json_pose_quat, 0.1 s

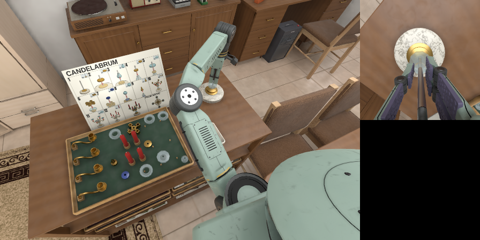R 799 -197 118, -2 1 -100, -79 61 2, 21. Base. Camera 211 206 763, 52 -19 -83, -32 -95 2
{"arm": {"position": [0.799, -0.197, 0.118], "rotation": [0.006, 0.442, -0.897, -0.006], "gripper": 0.021}, "base": [0.000, 0.000, 0.000]}

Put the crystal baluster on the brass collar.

{"arm": {"position": [0.799, -0.196, 0.113], "gripper": 0.015}}
